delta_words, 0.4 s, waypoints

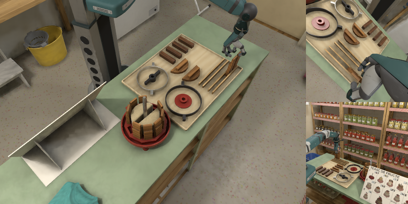R 412 848 846, 44 81 -37, -63 58 52, 25, tips 17 19 107, 17 74 108, 7 44 74. Base. Camera 992, 0 83 56, 100 0 0

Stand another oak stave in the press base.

R left 2 down 36 tipaway 0 close 1t500501500i500499500m500500500 B500500500
